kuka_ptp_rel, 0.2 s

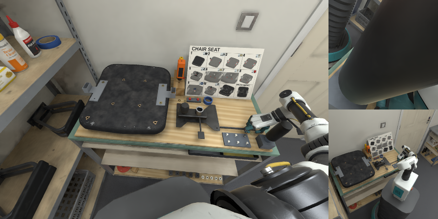R joints 2 65 52 106 -87 -109, 261 -603 16, 1 2 -100, 37 93 3, 16, tips 17 25 106, 17 68 108, 6 44 74, -10 40 66, -22 39 59. Torso joints 381. Base. Head -20 50. Camera 71 -33 677, 59 -22 -78, -34 -94 0

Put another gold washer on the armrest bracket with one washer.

PTP_REL {A1 0.39, A2 -0.28, A3 -0.41, A4 -0.43, A5 -0.16, A6 -0.21}
GRIP(15.4)
